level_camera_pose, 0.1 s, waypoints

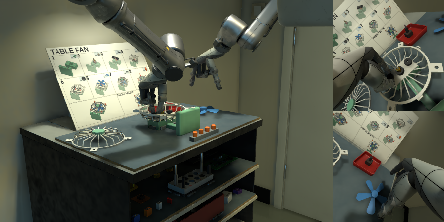R 137 233 1296, 0 100 0, -73 0 68, 73, tips 9 -10 133, 16 112 134, 7 47 80, -11 44 71. L -42 284 1096, -1 100 0, 59 0 -81, 6, tips 16 -34 134, 17 -65 135, 7 -47 73, -10 -44 65. Camera 346, 0 25 97, 100 2 0
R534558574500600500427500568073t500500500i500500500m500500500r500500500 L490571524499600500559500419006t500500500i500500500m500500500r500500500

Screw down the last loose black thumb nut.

R534558574500600500427500569073t500499499 L489571524500600500514500401000t502482494i502515495m500500498r500499498
